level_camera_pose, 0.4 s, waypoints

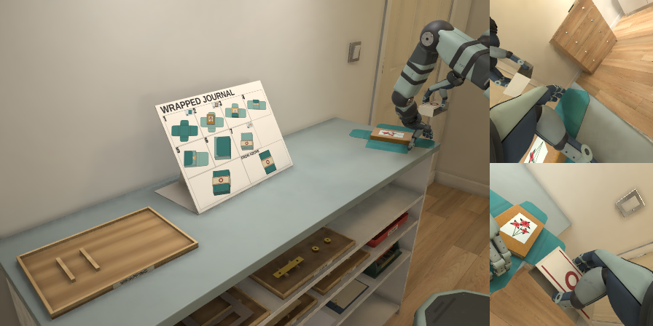R 747 420 1508, 0 100 0, -67 0 74, 44, tips 12 10 104, 17 71 105, 3 62 105, -10 65 102. L 660 532 1378, 11 99 8, -78 14 -61, 81, tips 12 30 89, 18 -107 93, 3 -107 93, -11 -108 90. Base. Camera 1397, 0 40 91, 100 0 0
R687605627500600500433500574044t500500500i500500500m500500500r500500500 L665633595511599508422514439081t500500500i500500500m500500500r500500500 B500500500

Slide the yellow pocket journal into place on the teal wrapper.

R687605627500600500433500574030t500506500i500498500m500497500r500499500 L665630595511599509422514439081t501489509i499509505m500504503r500503502 B500499500
